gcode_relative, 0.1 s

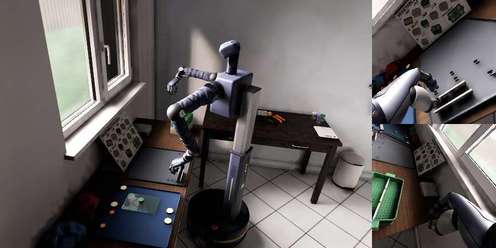R 681 -165 289, 0 0 -100, 22 98 0, 14, tips 15 32 125, 21 61 125, 4 61 126, -12 62 122, -28 63 109. L 109 466 60, 0 0 -100, -88 -48 0, 20, tips 15 -29 125, 23 -64 125, 6 -64 125, -10 -40 66, -21 -39 60. Base. Camera -734 1555 1119, 53 -72 -45, -79 -61 5

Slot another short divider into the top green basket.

T1 G91 G1 X0.0 Y0.0 Z0.0 A0.0 B0.0 C0.0 S13.3
T2 G91 G1 X-0.6 Y-0.6 Z-10.1 A0.0 B0.0 C0.0 S16.7
T2 M100 (thumb) 0.0 -3.9 -1.0
T2 M100 (index) 0.0 1.0 0.0
T2 M100 (middle) 0.0 2.1 0.0
